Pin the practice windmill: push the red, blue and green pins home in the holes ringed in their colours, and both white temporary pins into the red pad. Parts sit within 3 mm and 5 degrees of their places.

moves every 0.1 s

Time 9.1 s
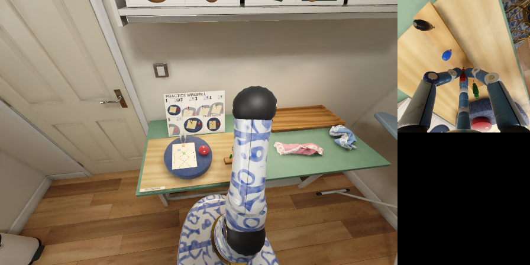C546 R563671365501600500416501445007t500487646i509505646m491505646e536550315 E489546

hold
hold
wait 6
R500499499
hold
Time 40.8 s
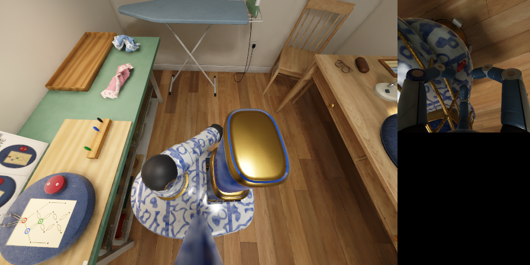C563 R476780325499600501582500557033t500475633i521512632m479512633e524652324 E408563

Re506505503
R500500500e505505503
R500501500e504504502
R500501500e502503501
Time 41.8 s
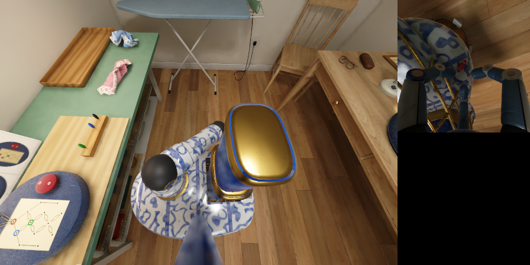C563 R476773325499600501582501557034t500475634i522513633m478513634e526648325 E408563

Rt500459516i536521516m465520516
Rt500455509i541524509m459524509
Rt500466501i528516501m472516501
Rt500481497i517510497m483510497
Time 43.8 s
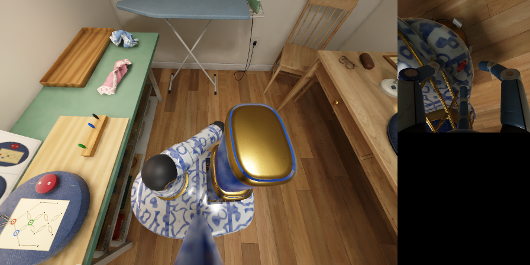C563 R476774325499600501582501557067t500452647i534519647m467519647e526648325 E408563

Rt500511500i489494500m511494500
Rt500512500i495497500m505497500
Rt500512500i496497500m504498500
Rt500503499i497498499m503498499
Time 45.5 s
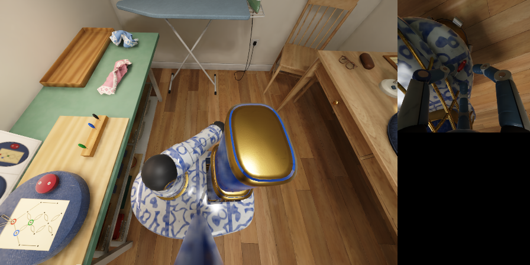C563 R477774325499600501582501557040t500472647i524514647m476514647e527648325 E408563

R500502500500501500500
hold
R501501499
R501501499
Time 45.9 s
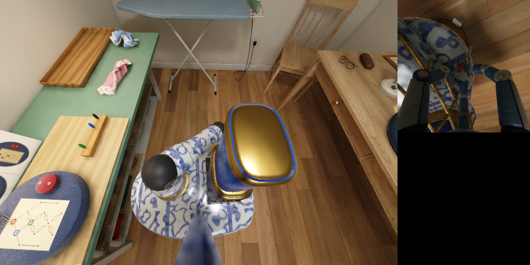C563 R477774324499600501583501556040t500472647i524514647m476514647e527649325 E408563

R501501499
R501501499
R501501499
R501501499500501500500
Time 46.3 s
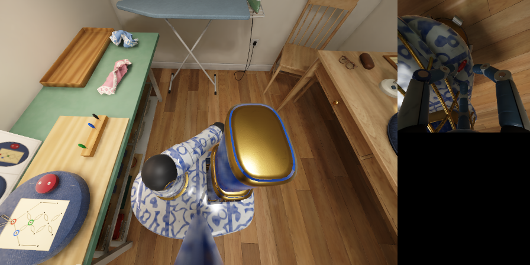C563 R477775324499600501583501556040t500472647i524514647m476514647e527649324 E408563

hold
R501501500
R501502500
hold
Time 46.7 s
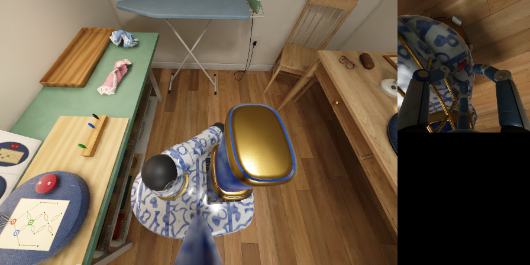C563 R477776324499600501583501555040t500472647i524514647m476514647e527649324 E408563

R500501500
R501501500500501500500
R501501499
R501501499
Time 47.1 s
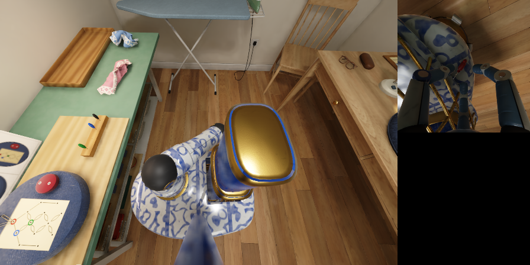C563 R478776324499600501584501555040t500472647i524514647m476514647e527650324 E408563

R500501499
R500501500
R501501500
hold
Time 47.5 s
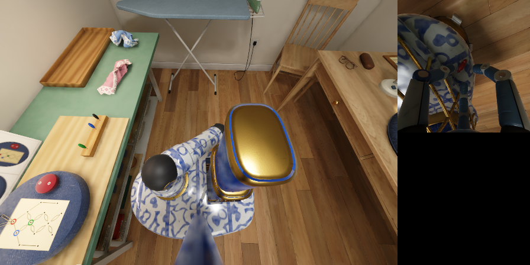C563 R478777324499600501584501555040t500472647i524514647m476514647e527650323 E408563

hold
R500501499
hold
R500500500500501500500
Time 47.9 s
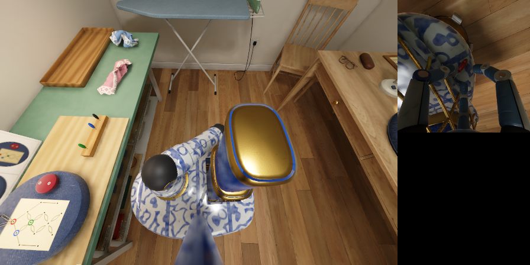C563 R478777323499600501584501554040t500472647i524514647m476514647e527650323 E408563

hold
R501500500
hold
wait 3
R499501500
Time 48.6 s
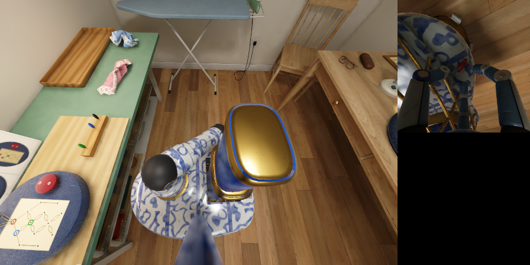C563 R478777323499600501584501554040t500472647i524514647m476514647e527650323 E408563

R499503500
R500505500
R500505500
R500505500
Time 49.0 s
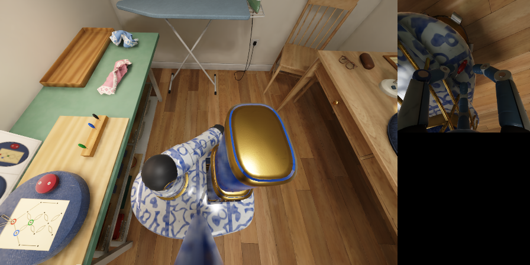C563 R478779323499600501584501554040t500472647i524514647m476514647e526652323 E408563

R500506501
R500506501
R499505500
R500505499
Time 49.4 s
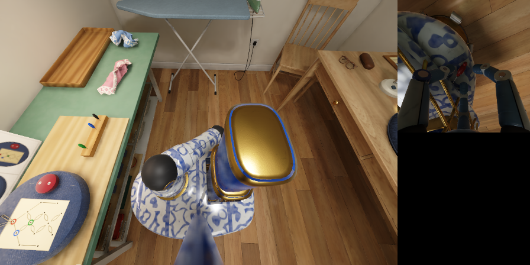C563 R478781324499600501584501554040t500472647i524514647m476514647e525654323 E408563

R500505499
R500504500
R500503500
hold
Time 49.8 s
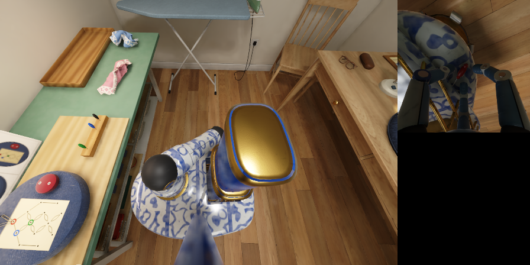C563 R478783323499600501584501554040t500472647i524514647m476514647e525655322 E408563

hold
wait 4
R500500501
Rt500503500i497498500m503498500
Rt500505500i495497500m505497500
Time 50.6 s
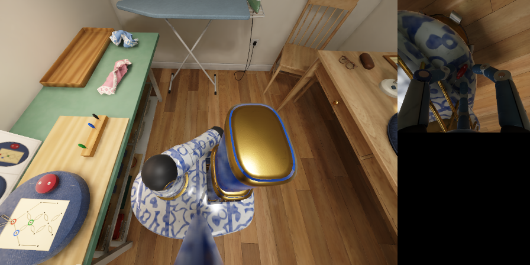C563 R478784324499600501584501554037t500473647i523513647m477513647e525655322 E408563

Rt500505500
R500499500t500505500i495497500m505497500
Rt500505500i495497500m505497500
Rt500505500i495497500m505497500
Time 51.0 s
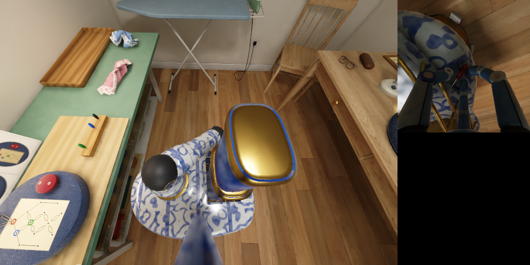C563 R478783324499600501584501554025t500479647i517510647m482510647e525655322 E408563

Rt500505500i495497500m505497500
Rt500505500i495497500m505497500
Rt500505500i495497500m505497500
Rt500505500i495497500m505497500
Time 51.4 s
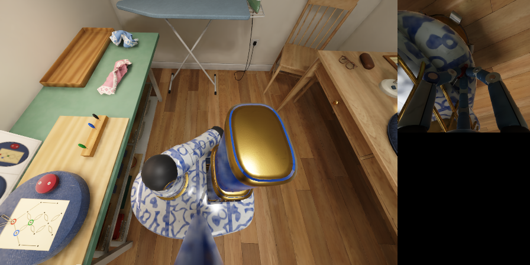C563 R478783324499600501584501554010t500486647i511507647m489506647e525655322 E408563

Rt500505500i495497500m505497500
Rt500505500i494497499m506497499
Rt500506500i499499499m502499499
Rt500506500m500500499
